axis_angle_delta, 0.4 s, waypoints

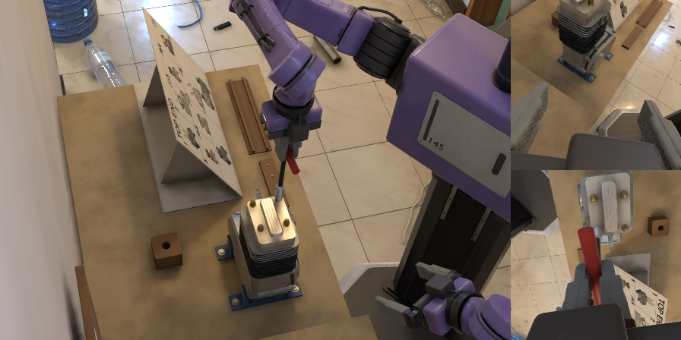R 358 -242 449, 0 0 -100, 87 -49 0, 13. L 394 63 365, -10 -80 -59, -99 13 0, 94. Base. Camera 1100 268 1592, -47 -37 -80, -66 75 5

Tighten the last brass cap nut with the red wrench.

right position: 0.5 0.0 0.0; rotation: 0.00 0.01 -1.00 19.9; gripper: 1.0
left position: 0.0 0.0 0.0
base: 0.0 0.0 0.0
